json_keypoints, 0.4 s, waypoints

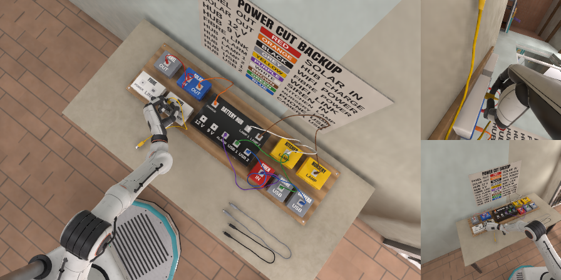R 687 486 65, 86 38 -35, -39 92 4, 0, tips 24 51 153, 26 82 156, 9 64 89, -14 60 80, -31 59 73. Base. Camera 651 95 1277, 7 13 -99, 86 -51 0
{"arm": {"points": [584.0, 440.6, 107.1, 691.0, 476.3, 65.0, 683.1, 495.1, 65.8], "thumb": [23.6, 51.0, 153.3], "index": [25.8, 81.6, 156.2], "middle": [8.9, 63.9, 89.0], "ring": [-14.2, 60.2, 79.6], "little": [-30.9, 59.3, 72.7]}, "base": [0.0, 0.0, 0.000]}

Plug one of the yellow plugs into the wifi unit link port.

{"arm": {"points": [583.3, 439.4, 98.8, 690.2, 475.2, 56.5, 682.4, 493.6, 57.2], "thumb": [26.0, 65.1, 146.7], "index": [28.8, 65.7, 148.1], "middle": [8.9, 64.1, 88.7], "ring": [-14.4, 60.8, 78.8], "little": [-30.0, 58.7, 73.3]}, "base": [0.2, 0.1, 0.000]}
